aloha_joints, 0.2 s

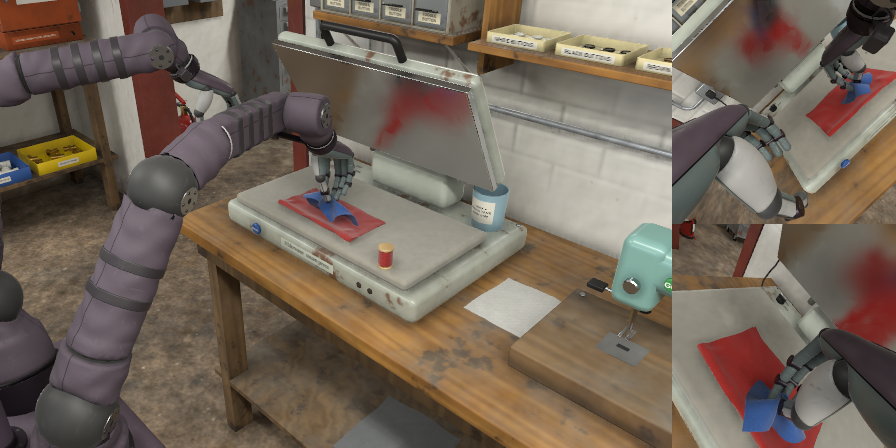R joints -31 32 -11 70 -13 49 1, 703 -58 902, 0 0 -100, 92 39 0, 0, tips 6 34 139, 20 36 138, 3 47 143, -11 39 134, -28 45 121. L joints -35 7 -9 85 -26 60 16, 584 155 1017, 1 -1 -100, -98 20 -1, 56, tips 15 -6 139, 21 -77 140, 4 -77 140, -13 -78 136, -27 -81 121. Torso joints 243. Camera -120 -931 1498, 61 62 -49, 71 -70 0
[-0.614, 0.130, -0.163, 1.487, -0.462, 1.043, 0.283, 0.49, 0.015, -0.006, 0.139, 0.021, -0.077, 0.140, 0.004, -0.077, 0.140, -0.013, -0.078, 0.136, -0.027, -0.081, 0.121, -0.545, 0.564, -0.187, 1.223, -0.236, 0.851, 0.014, 0.00, 0.006, 0.034, 0.139, 0.020, 0.036, 0.138, 0.003, 0.047, 0.143, -0.011, 0.039, 0.134, -0.028, 0.045, 0.121, 0.243]

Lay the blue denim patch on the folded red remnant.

[-0.614, 0.130, -0.163, 1.487, -0.462, 1.043, 0.283, 0.49, 0.015, -0.006, 0.139, 0.021, -0.077, 0.140, 0.004, -0.077, 0.140, -0.012, -0.077, 0.136, -0.027, -0.081, 0.121, -0.548, 0.574, -0.192, 1.242, -0.237, 0.824, 0.022, 0.00, 0.018, 0.064, 0.126, 0.018, 0.025, 0.131, 0.005, 0.032, 0.135, -0.011, 0.039, 0.134, -0.028, 0.045, 0.121, 0.243]
